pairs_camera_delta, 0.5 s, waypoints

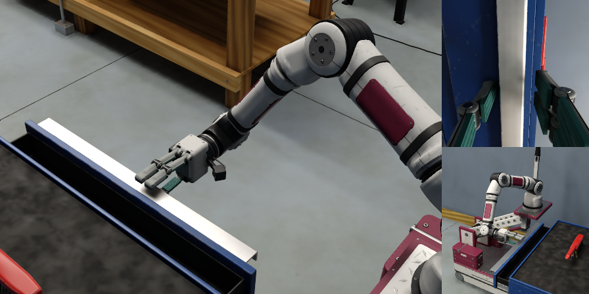R -138 82 1178, -64 48 -59, 2 -77 -64, 44. Camera 959, 2 -77 -64

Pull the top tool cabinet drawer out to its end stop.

position x=-1 y=+1 z=-1 grip=-40
